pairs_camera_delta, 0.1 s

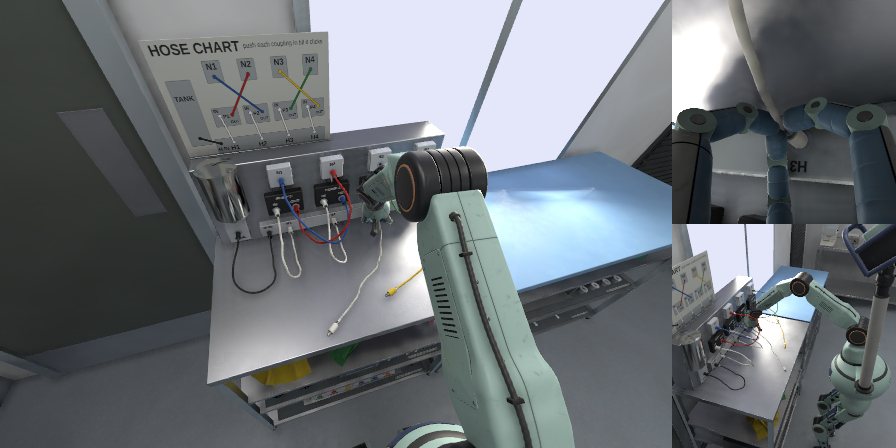R 154 -25 951, 20 28 94, -78 -53 32, 5, tips 0 -12 132, 12 1 132, -8 -3 130. Base. Head -15 45. Camera 696, 0 -71 -70

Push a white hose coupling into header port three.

position x=+0 y=-2 z=+8 rotation rx=+0.1 ry=-0.2 rz=-0.1 grip=-5 thumb thumb_x=+0 thumb_y=+7 thumb_z=-3 index index_x=-12 index_y=+0 index_z=-5 middle middle_x=+7 middle_y=+2 middle_z=-3 | base forward=+0 left=+0 turn_left=+0.0 | head pan=-0.1 tilt=+0.0
